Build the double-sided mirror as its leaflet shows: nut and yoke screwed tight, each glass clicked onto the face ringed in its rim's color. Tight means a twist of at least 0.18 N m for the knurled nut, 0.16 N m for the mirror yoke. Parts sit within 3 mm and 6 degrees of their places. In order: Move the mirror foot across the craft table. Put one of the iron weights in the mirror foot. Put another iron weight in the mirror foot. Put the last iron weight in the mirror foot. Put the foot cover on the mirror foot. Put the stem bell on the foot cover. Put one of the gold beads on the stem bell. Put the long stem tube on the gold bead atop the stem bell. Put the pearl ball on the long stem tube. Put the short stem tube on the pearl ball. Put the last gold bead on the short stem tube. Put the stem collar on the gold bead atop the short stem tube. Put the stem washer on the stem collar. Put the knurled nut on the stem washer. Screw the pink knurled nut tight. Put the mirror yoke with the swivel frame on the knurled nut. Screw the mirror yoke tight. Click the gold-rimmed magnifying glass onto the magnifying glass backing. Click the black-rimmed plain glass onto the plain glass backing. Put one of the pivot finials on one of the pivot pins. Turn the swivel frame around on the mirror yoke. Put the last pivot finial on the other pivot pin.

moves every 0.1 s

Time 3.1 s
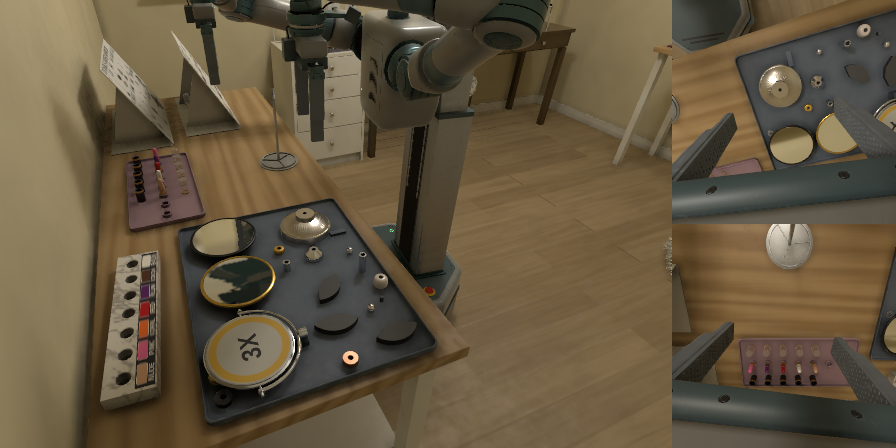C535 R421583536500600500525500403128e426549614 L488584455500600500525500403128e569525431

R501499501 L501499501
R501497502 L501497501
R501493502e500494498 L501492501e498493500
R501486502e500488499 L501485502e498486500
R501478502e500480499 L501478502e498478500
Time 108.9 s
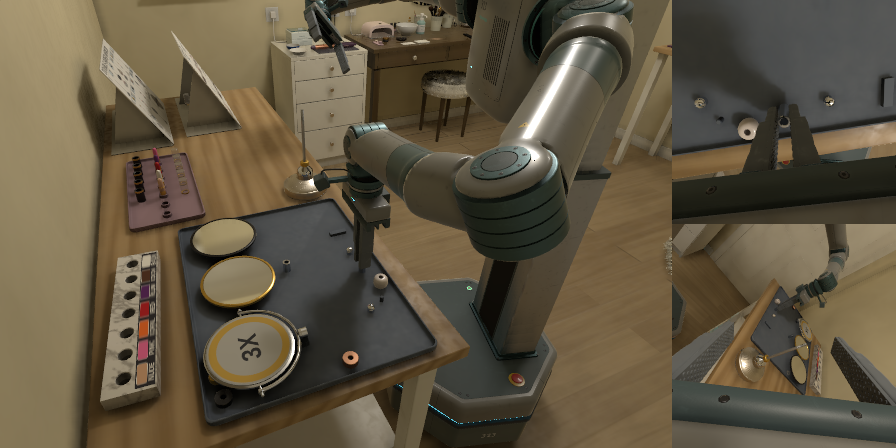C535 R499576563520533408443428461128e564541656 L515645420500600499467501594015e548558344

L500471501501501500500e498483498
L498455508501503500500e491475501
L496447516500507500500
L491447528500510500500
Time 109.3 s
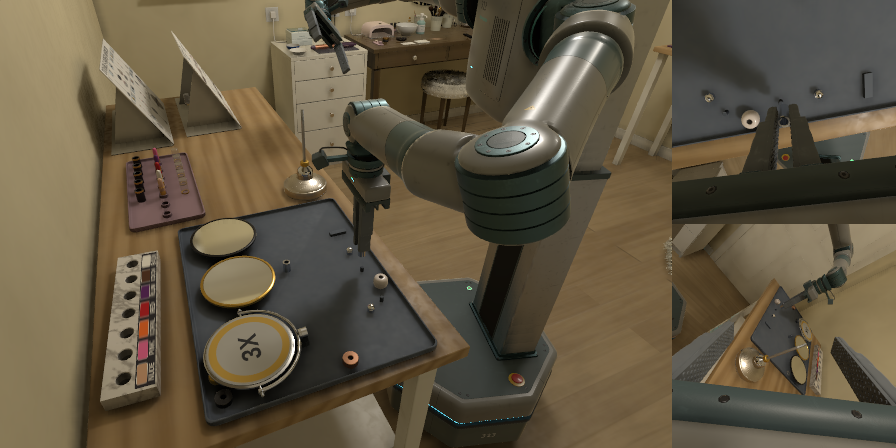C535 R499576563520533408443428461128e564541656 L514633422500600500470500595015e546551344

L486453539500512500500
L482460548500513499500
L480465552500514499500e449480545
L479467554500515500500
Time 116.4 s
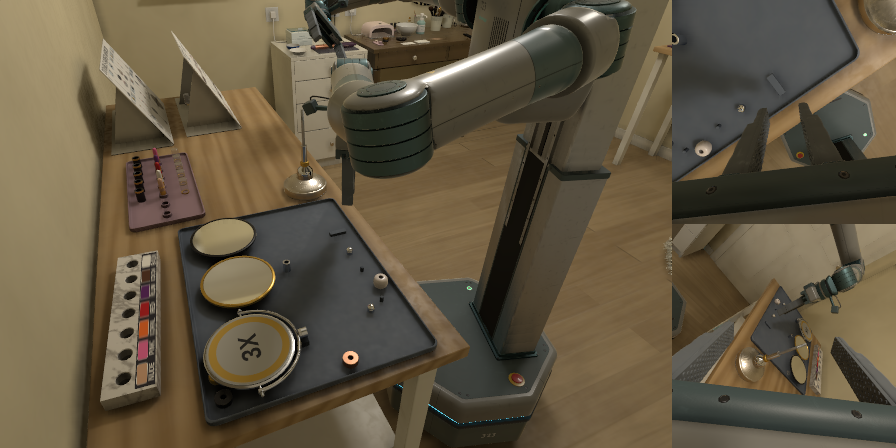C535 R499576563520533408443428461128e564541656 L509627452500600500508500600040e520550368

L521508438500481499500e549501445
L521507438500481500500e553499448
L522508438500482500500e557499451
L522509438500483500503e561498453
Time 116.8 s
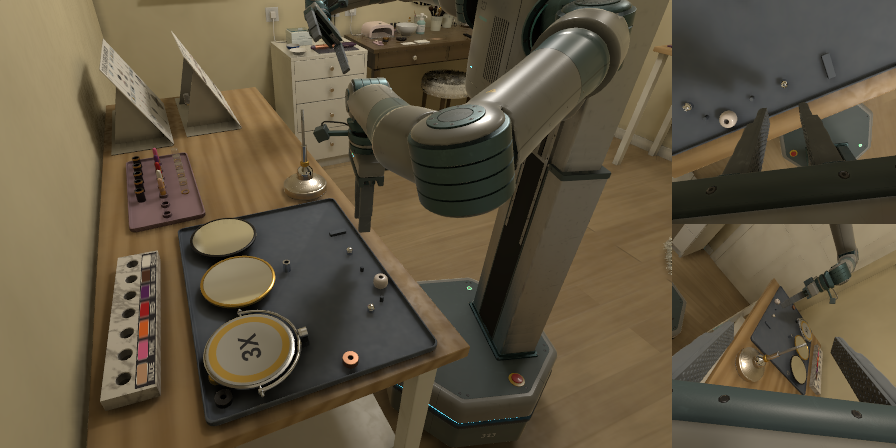C535 R499576563520533408443428461128e564541656 L516630431500600501485499599040e538550350

L522509438500485499500e564498457
L520513445500487500495e558499466
L516519456499490500500
L511526472499494500500
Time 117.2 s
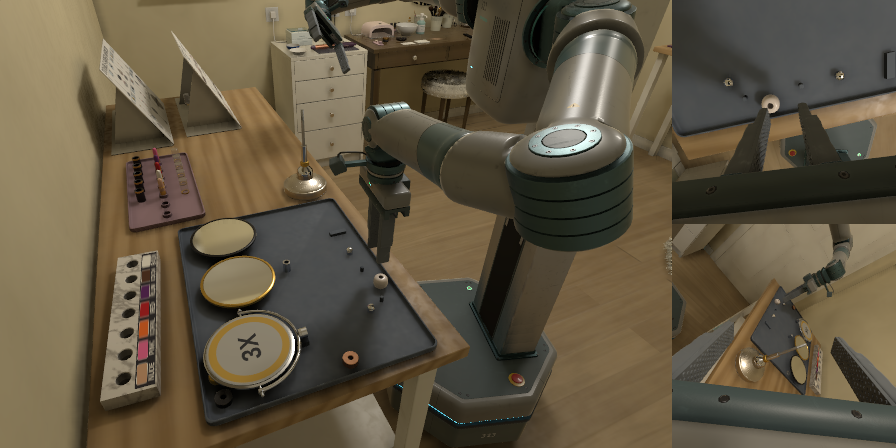C535 R499576563520533408443428461128e564541656 L523635412500600501469499595037e559550337

L506528485
L502523494
L501513498
L501505499
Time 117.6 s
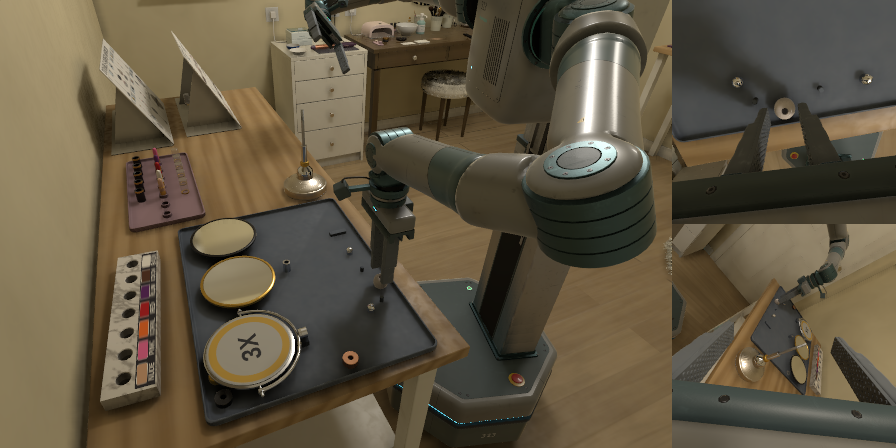C535 R499576563520533408443428461128e564541656 L524643409500600500467500594037e562553336

hold
hold
hold
L500505500
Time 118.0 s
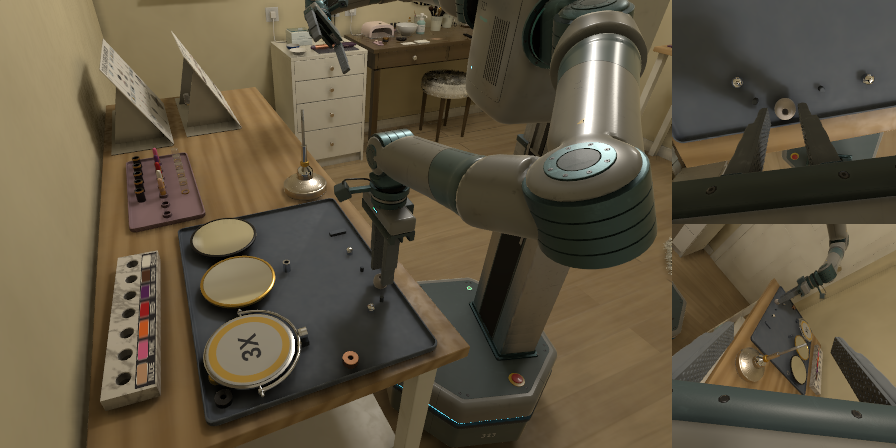C535 R499576563520534408443428461128e564541656 L524643409500600500467500594037e562553336

L500511501
L500516501
L501516501
L501511500
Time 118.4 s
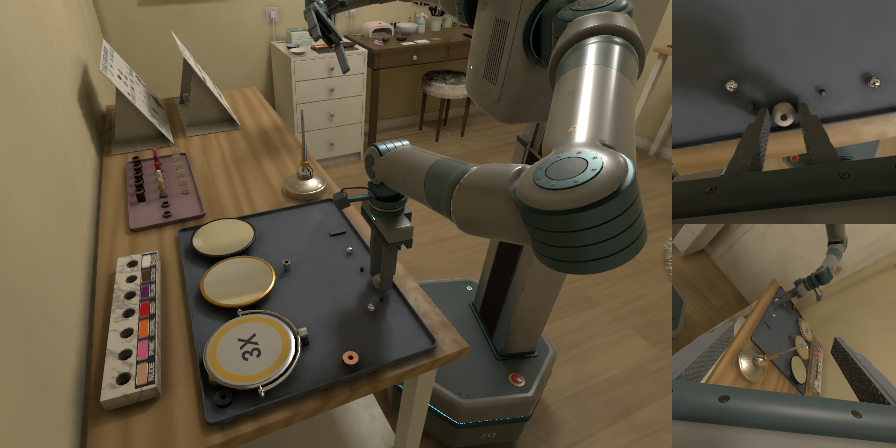C535 R499576563520534408443428461128e564541656 L524648409500600500467500595037e561556337

hold
hold
L501500500
L501500500500499500500
hold
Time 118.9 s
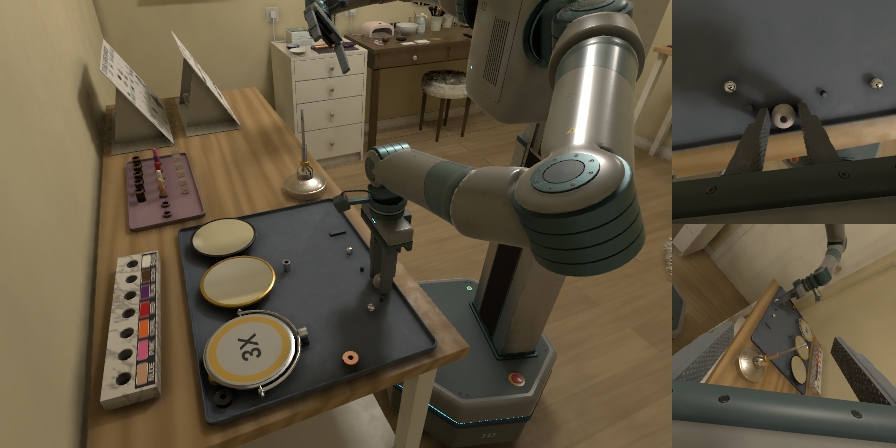C535 R499576563520533408443428461128e564541656 L524649409500600500467500594037e561556337

hold
hold
L501499499500500500463
hold
hold
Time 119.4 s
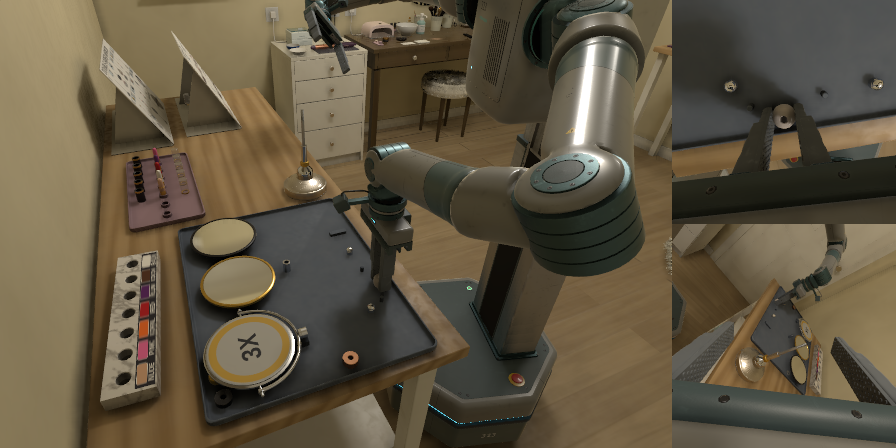C535 R499576563520533408443428461128e564541656 L524649409500600500467500594027e561556337

hold
L501492500
L501478500e500489498
L500462504500502501500e497480498
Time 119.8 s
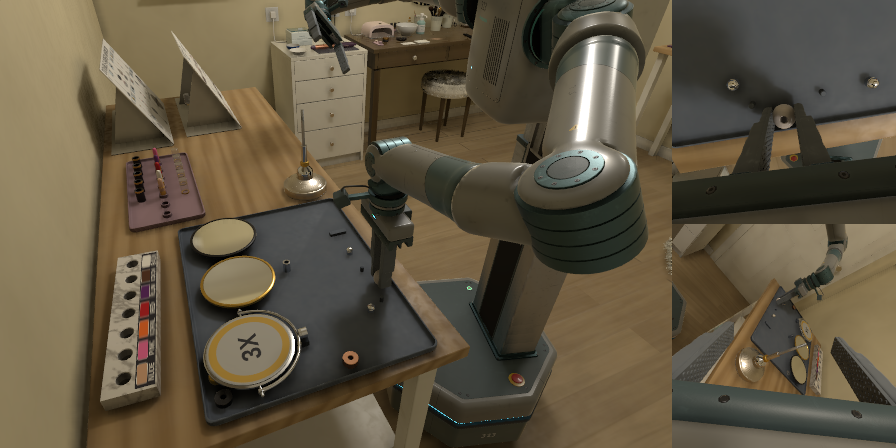C535 R499576563520533408443428461128e564541656 L524645409500600500467500594027e561555336

L497450511500505500500
L492447523500508500500
L485451535500510499500
L480459545500511499500
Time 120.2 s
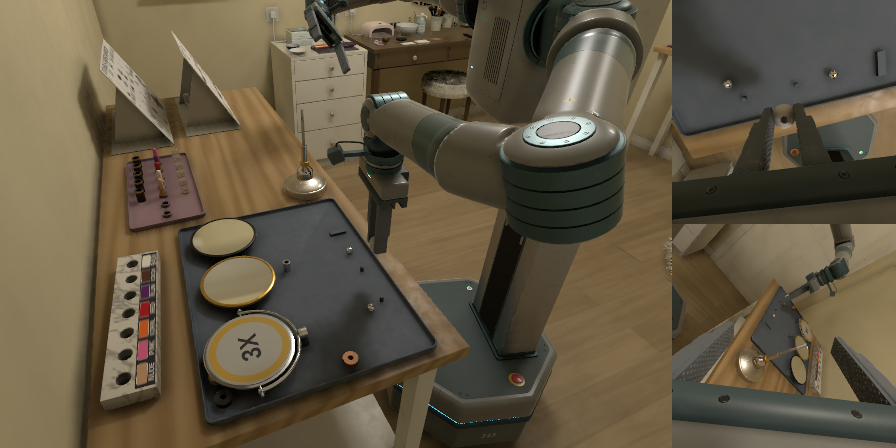C535 R499576563520534408443428461128e564541656 L521628417500600500475500597027e555548338

L477465551500512500500e442485535
L477469554500513500500e441486541
L477470555500513500500e443485545
L478471555500514500500e447485547
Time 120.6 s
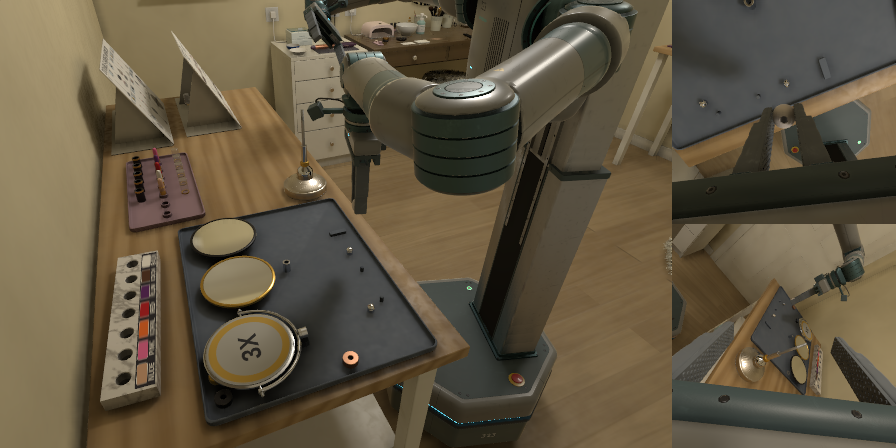C535 R499576563520533408443428461128e564541656 L512618436500600500490500600027e535543352

L477471556501514500500e451484550
L477471555501515500500e455482551
L477470555501515500500
L477470555500515501500
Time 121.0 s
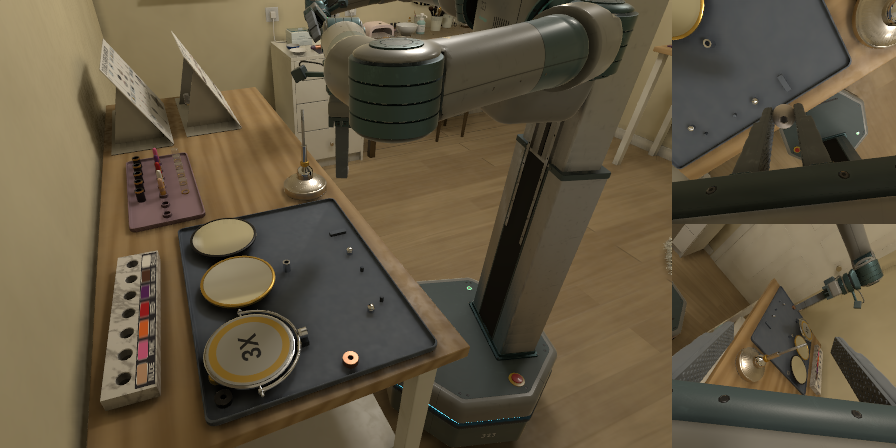C535 R499576563520533408443428461128e564541656 L504608455501600500508500600027e519537369

L477469555500515501500
L476469555500515501500
L476470554501514500500
L477470554501513500500
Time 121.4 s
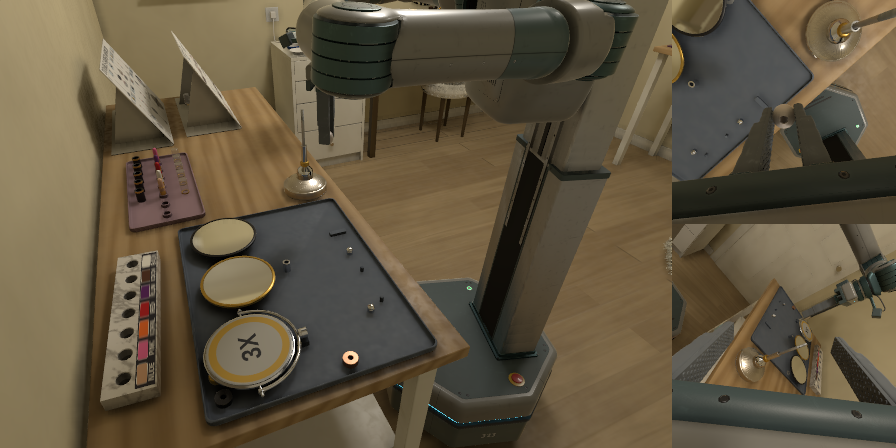C535 R499576563520533408443428461128e564541656 L495598474501600500525500597027e508531387

L476470554501513501500
L476471555501512501500
L477473556501511501500
L478480554500509501500
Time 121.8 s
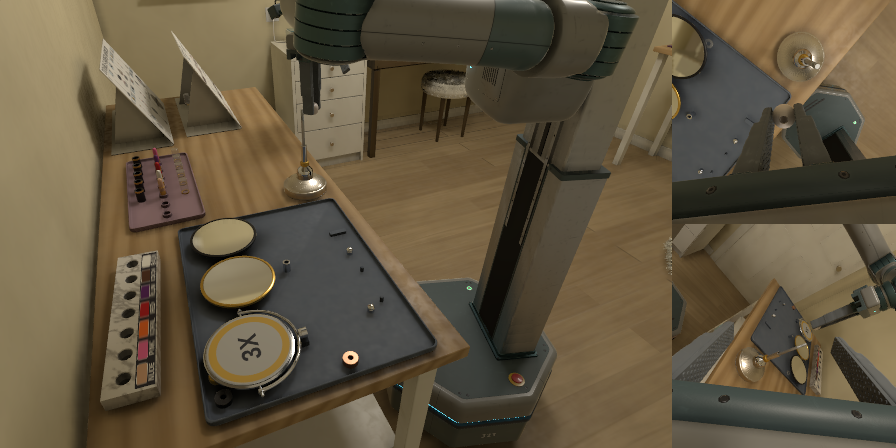C535 R499576563520533408443428461128e564541656 L486588493501600500538500592027e501526406

L480488550500507501500
L484499540
L489511526501502501500
L494515513
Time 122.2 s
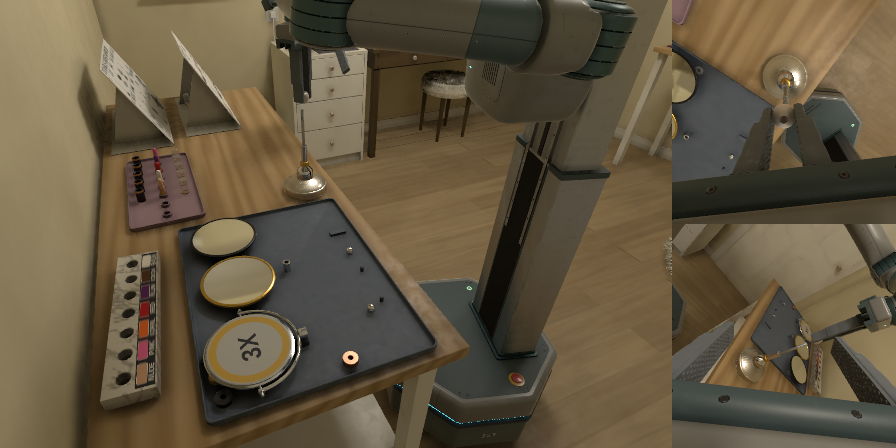C535 R499576563520533408443428461128e564541656 L481589506501600499543500590027e498525422

L498511504
hold
hold
hold
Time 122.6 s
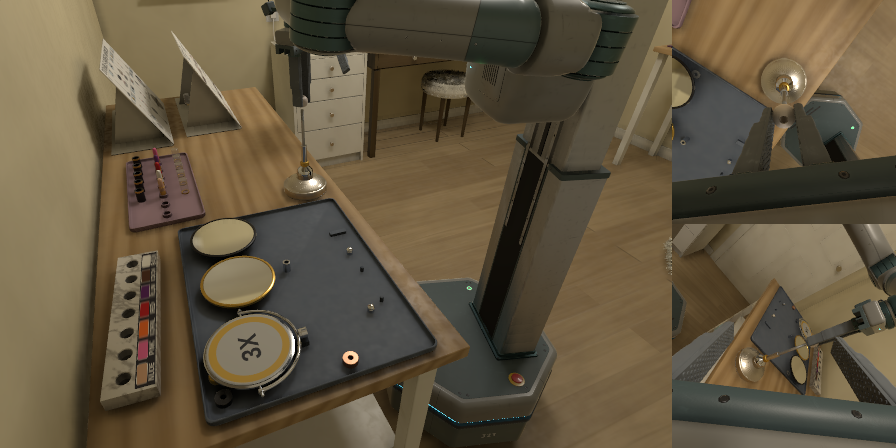C535 R499576563520533408443428461128e564541656 L480591507500600500543500590027e498527423

hold
L501501499
L501503499
L502505499
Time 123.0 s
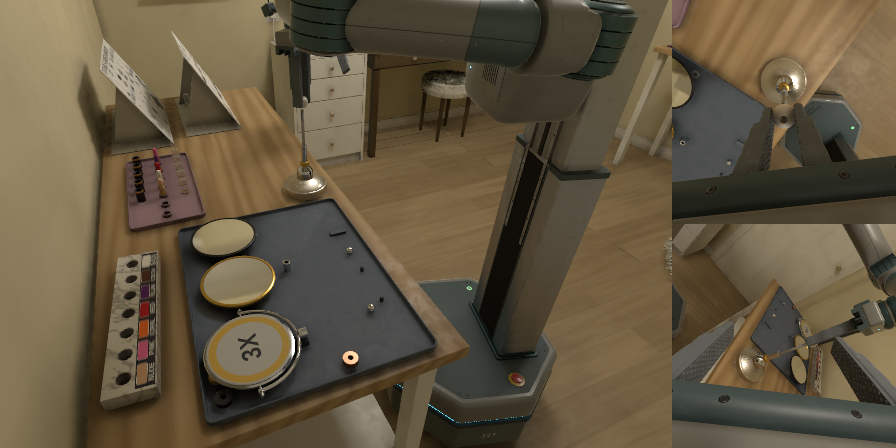C535 R499576563520533408443428461128e564541656 L480592507500600500543500590027e498527423

L502505499
L502505499
L501505499
L501505499
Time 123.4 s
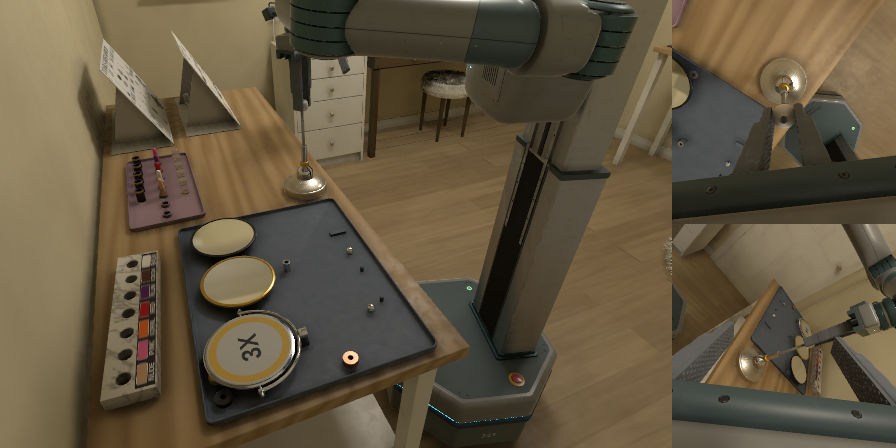C535 R499576563520533408443428461128e564541656 L480594507500600500543500590027e498528423

L501505499
hold
hold
hold
hold
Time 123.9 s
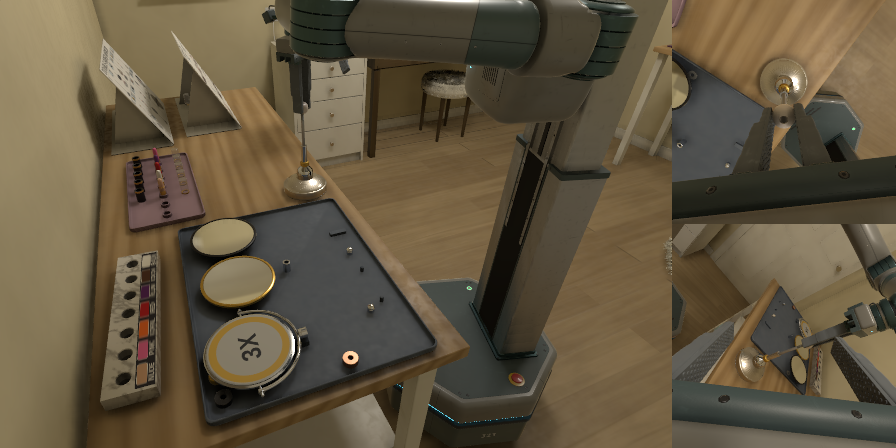C535 R499576563520533408443428461128e564541656 L480595507500600500543500590027e498529423

L501513499
L501528499e499514502
L501540499
L501542499
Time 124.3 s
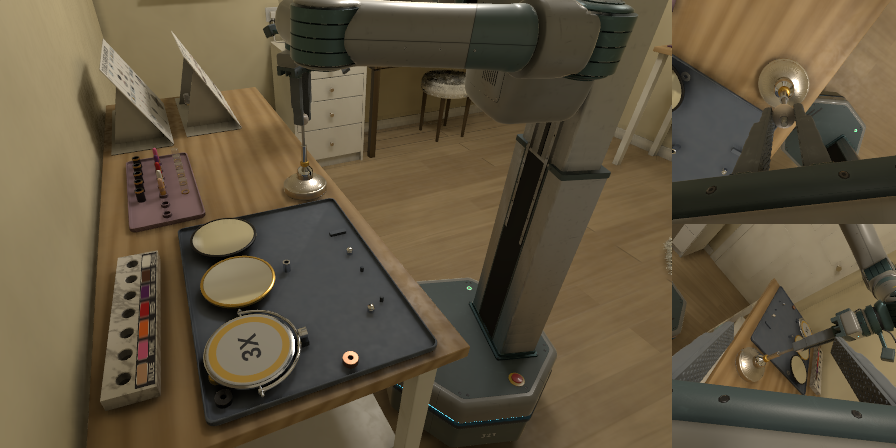C535 R499576563520533408443428461128e564541656 L480604507500600500543500590027e498533423

L502539499
L502534499
L502525499
L501517499
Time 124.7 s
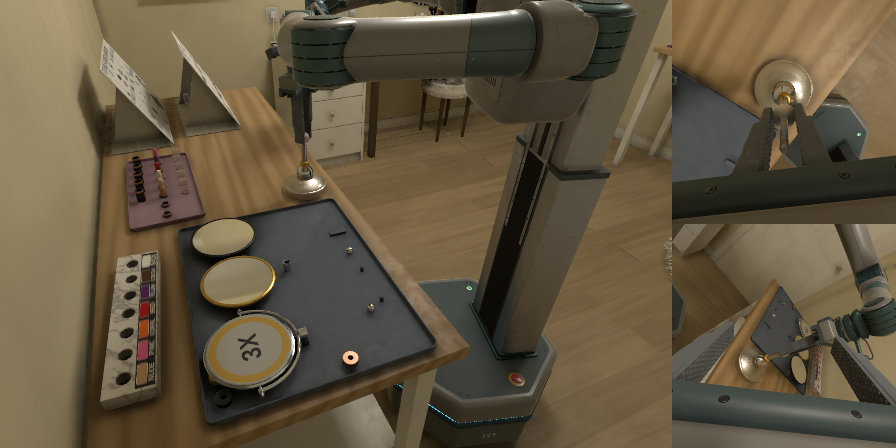C535 R499576563520533408443428461128e564541656 L480616507500600500543500590027e498540423

hold
L501503499
hold
hold
L501500499500500500517
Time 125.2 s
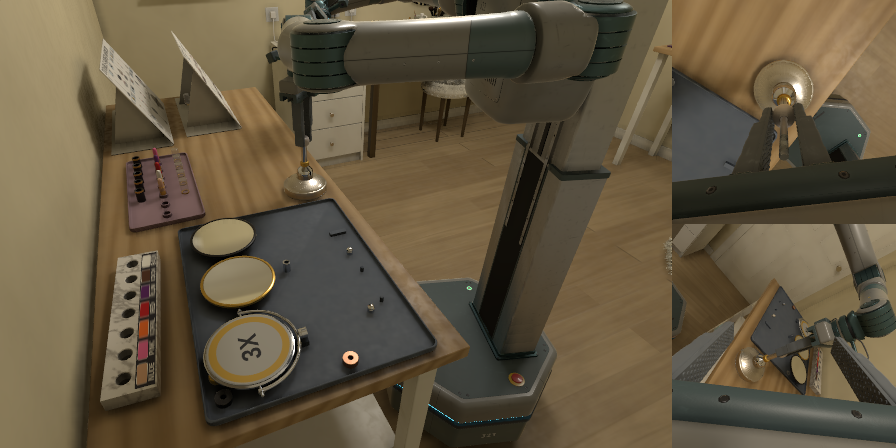C535 R499576563520533408443428461128e564541656 L480617507500600500543500590027e498541423

hold
hold
hold
L508496496
L519493490
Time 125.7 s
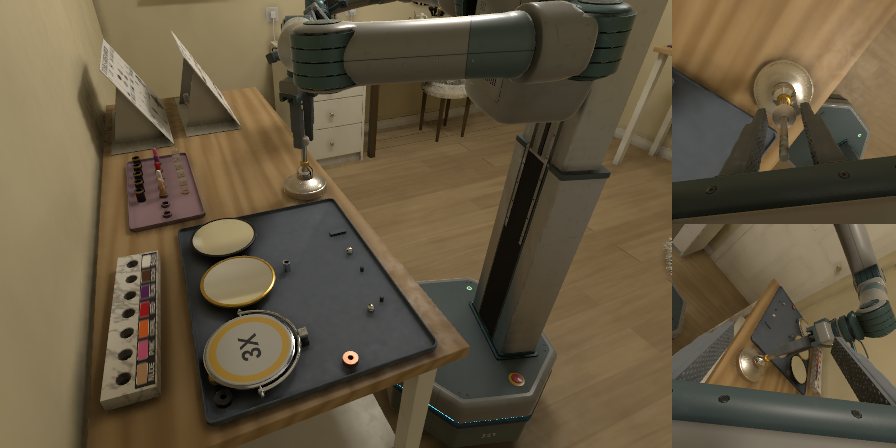C535 R499576563520533408443428461128e564541656 L481617507500600500543500590044e498542423

L529492481
L533494471
L526499460500499500500
L511505449500496500500
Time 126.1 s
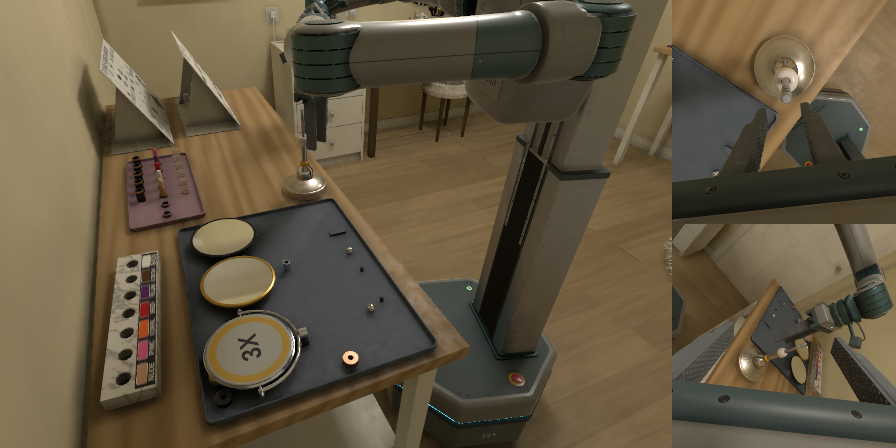C535 R499576563520533408443428461128e564541656 L490615498499600500543500590044e499540414

L498510442500492499497
L491513438500488499507
L488514438500485499496
L488514438499482500500
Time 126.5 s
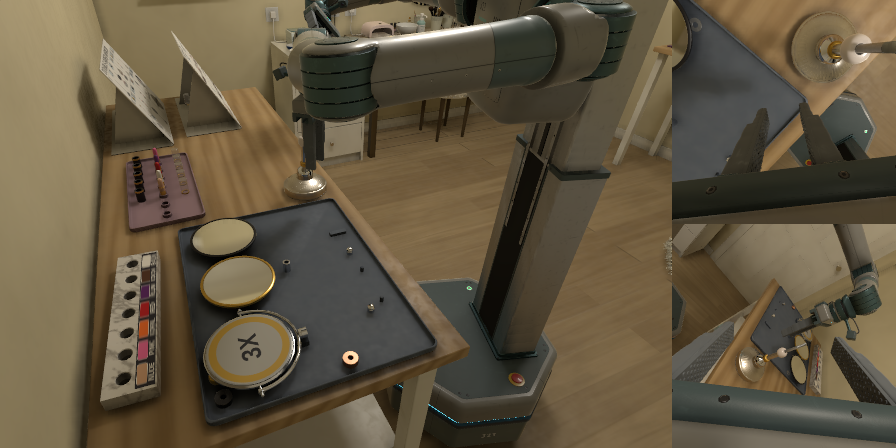C535 R499576563520533408443428461128e564541656 L488620478500600501532499595036e504543395

L488513439499480500497
L488513439499479500500e523504454
L488512439500479500497
L487512439500478500500
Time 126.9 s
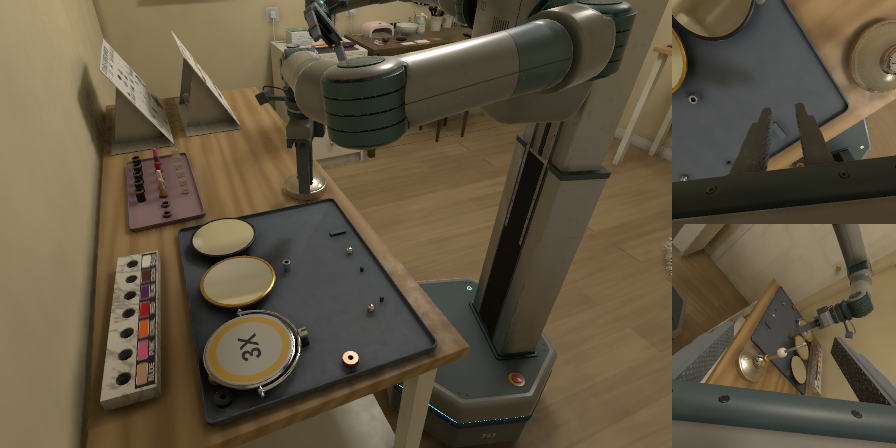C535 R499576563520533408443428461128e564541656 L484624458500600500508500600030e512545378

L488513439500478500500
L487514439500479500500
L488514439499480501500
L488514439499482501500
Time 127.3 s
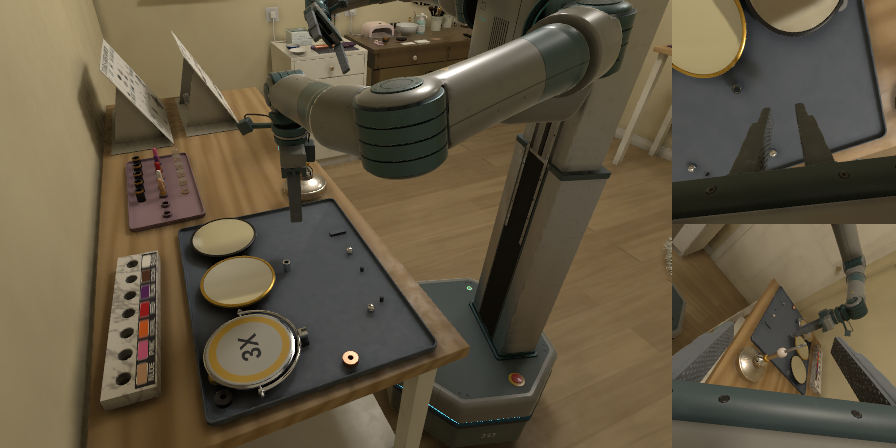C535 R499576563520533408443428461128e564541656 L479629437500600500483500598030e522547365

L489516445499485501500e522505476
L492522457500489500500e517508483
L496527472500493500500e509509492
L499529485e504513498
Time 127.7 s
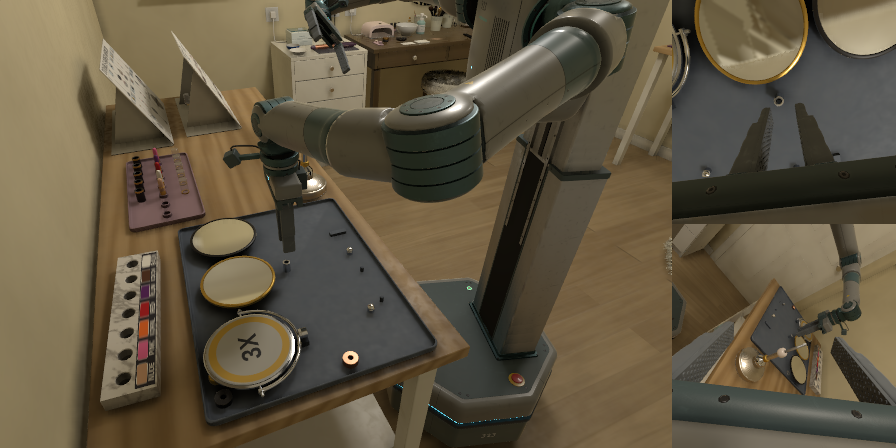C535 R499576563520533408443428461128e564541656 L476636422500600500468500595030e529550358

L499522494
L500513498
hold
L501500499
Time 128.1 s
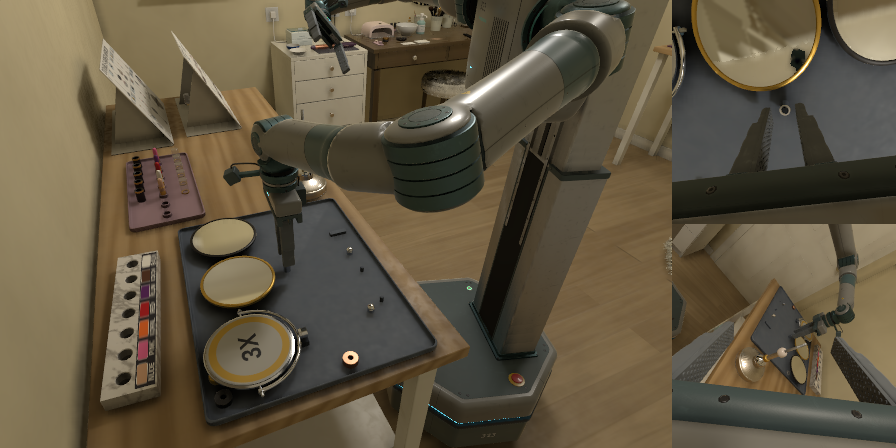C535 R499576563520533408443428461128e564541656 L476642420500600500467500594030e529552358

hold
hold
L500506500
L500512501
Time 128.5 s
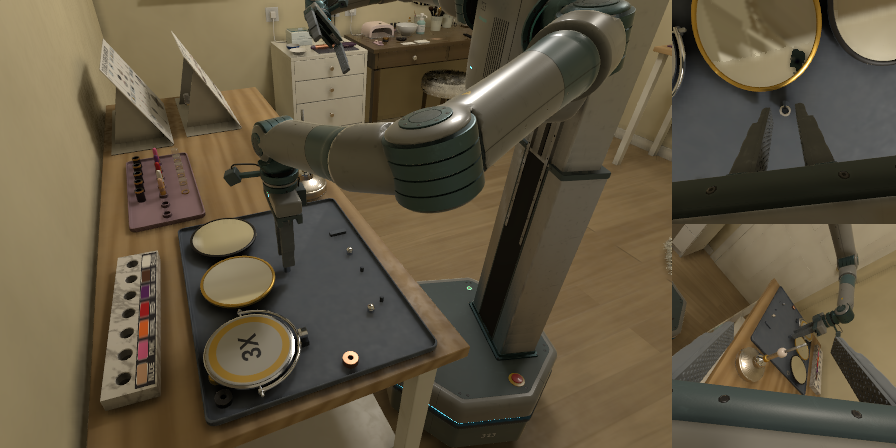C535 R499576563520533408443428461128e564541656 L476643420500600500467500594030e530553358

L500518501
L500519500
L500514499
hold
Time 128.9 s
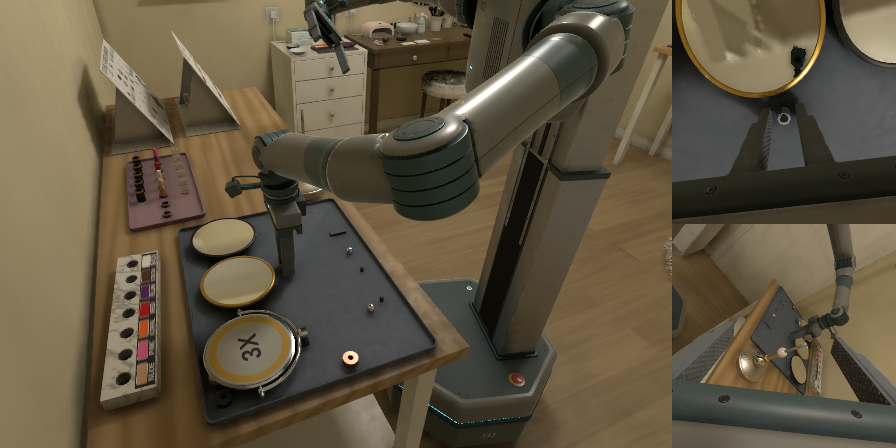C535 R499576563520533408443428461128e564541656 L475649420500600500467500594030e529556359

L501501499
hold
hold
hold
L501499499500500500470
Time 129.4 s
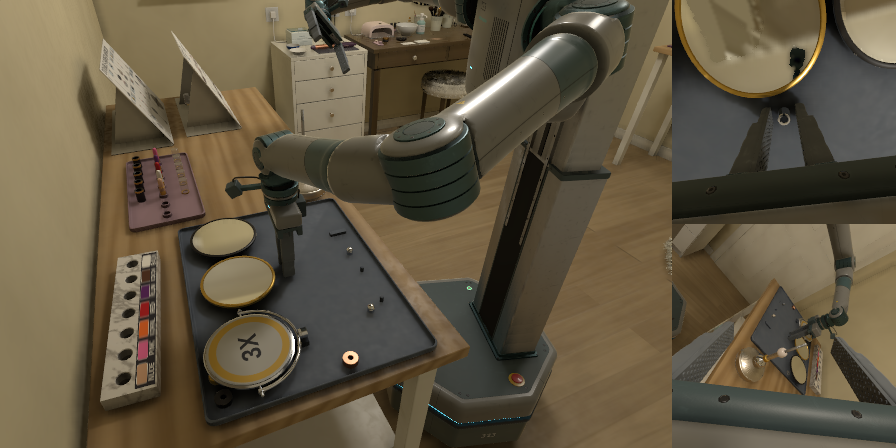C535 R499576563520533408443428461128e564541656 L475649420500600500467500594030e529556359

hold
hold
hold
L501491500
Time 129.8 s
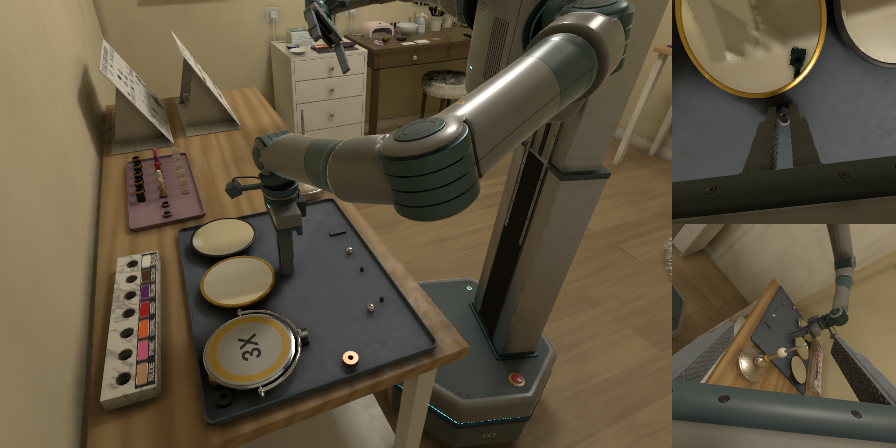C535 R499576563520533408443428461128e564541656 L475649420500600500467500594014e529556359

L501477500
L501460505500502500500
L501447513500506500500
L503444525500510500500
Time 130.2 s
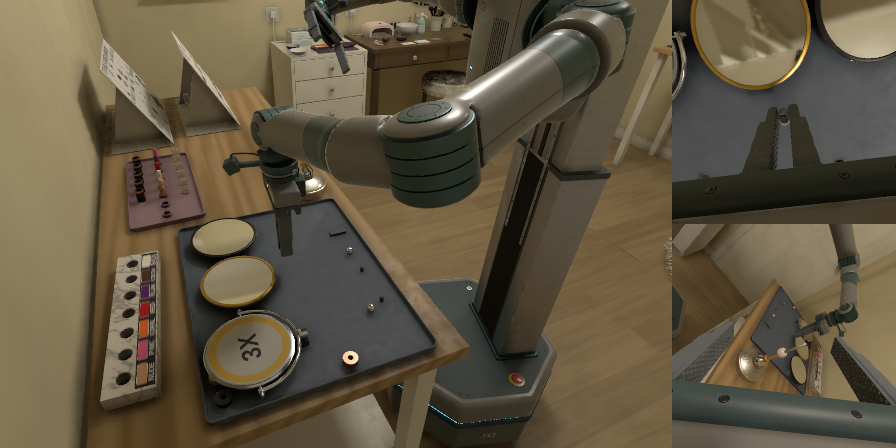C535 R499576563520533408443428461128e564541656 L475636423499600500471500596014e529551358

L504447539500512499500e480474518
L505454550500514499500e473475528
L505460556500515499500
L505463558500517500500
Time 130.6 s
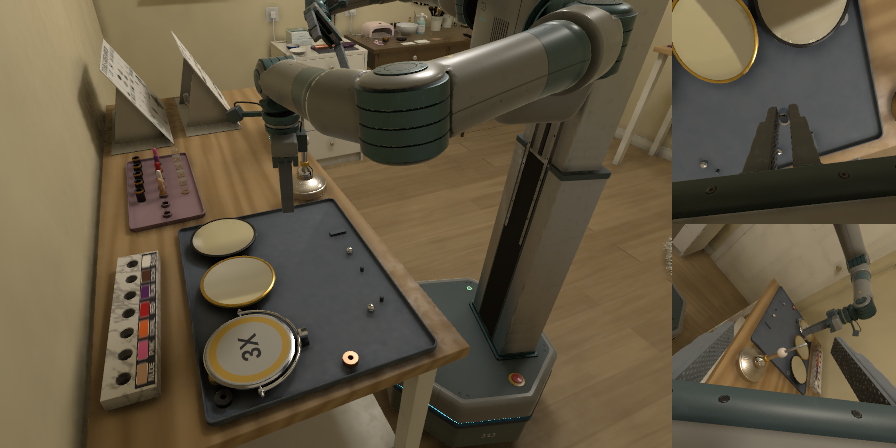C535 R499576563520533408443428461128e564541656 L476621440500600500487500599014e521542366

L505464559500518500500
L504463558501518500500
L505463558501518500500
L505463558501518500500
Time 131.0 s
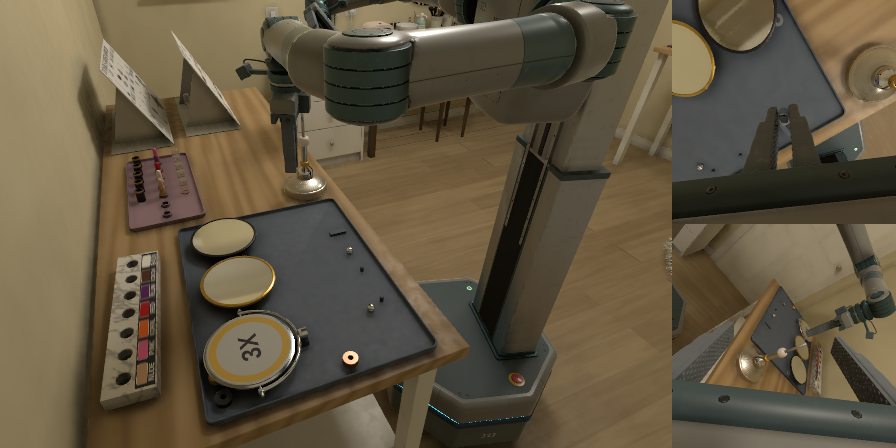C535 R499576563520533408443428461128e564541656 L477608460500600500508500600014e511536380

L506463558500518500500
L505464559500517500500
L505464559500517500500
L505465560501516500500e484478554
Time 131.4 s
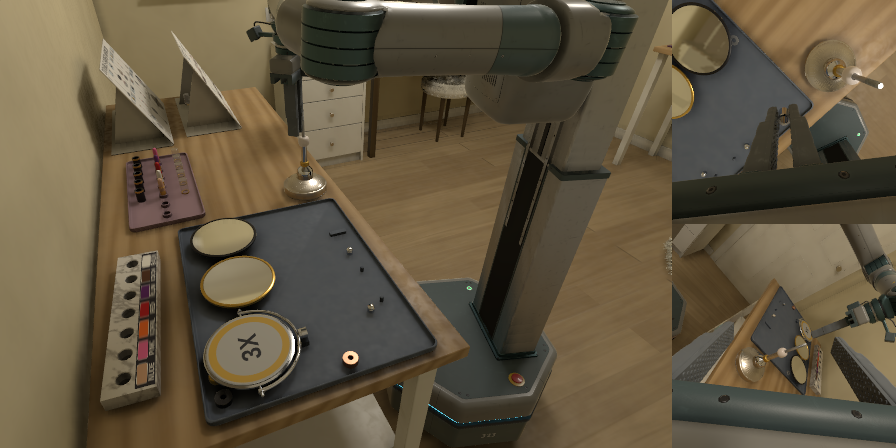C535 R499576563520533408443428461128e564541656 L478596480500600500529500596014e504530397

L506465561501514500500
L506471559501512500500
L505481557500509501500
L504495546500506501500
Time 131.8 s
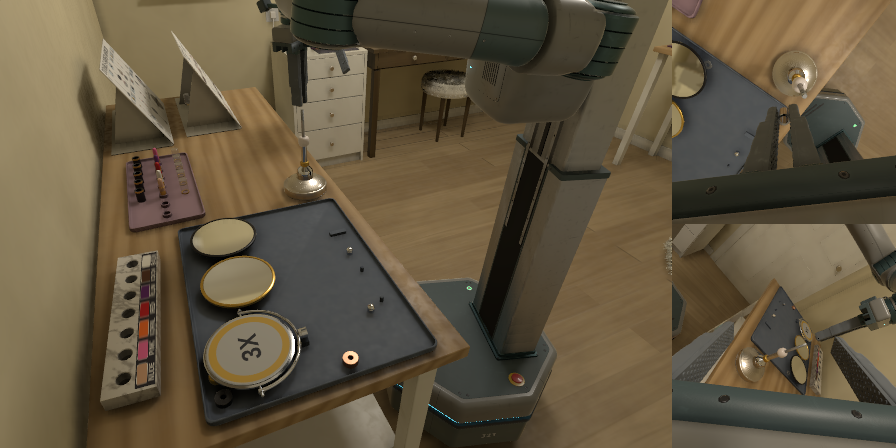C535 R499576563520533408443428461128e564541656 L480587501500600500542500591014e500523416

L503509531
L502514516
L502511505501501500500
L501504501
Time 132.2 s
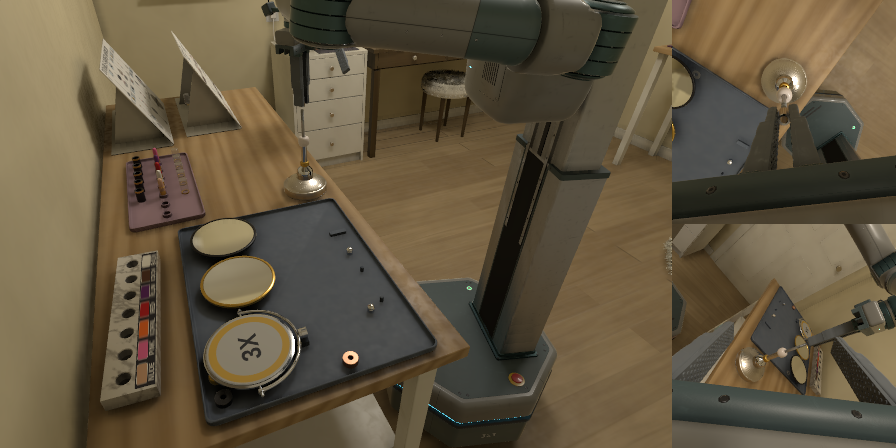C535 R499576563520533408443428461128e564541656 L480591507500600500543500590014e498525424

hold
hold
hold
L501500499
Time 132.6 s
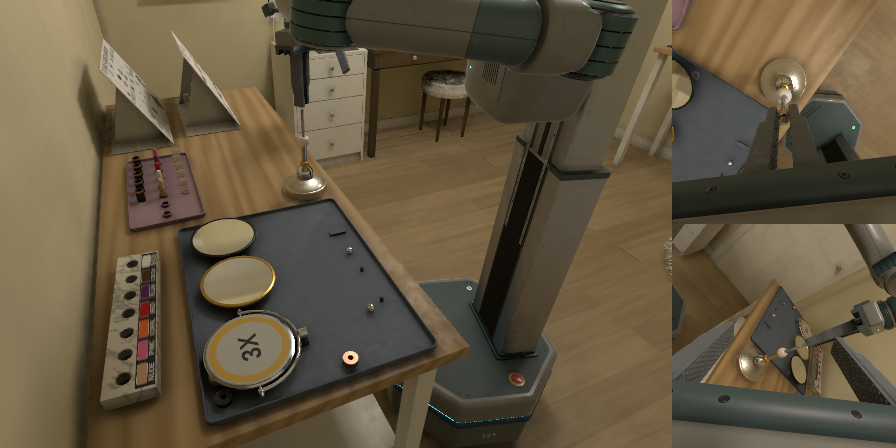C535 R499576563520533408443428461128e564541656 L480591507500600500544500590014e498525424

L502502498
L502503498
L502504498
L501504499
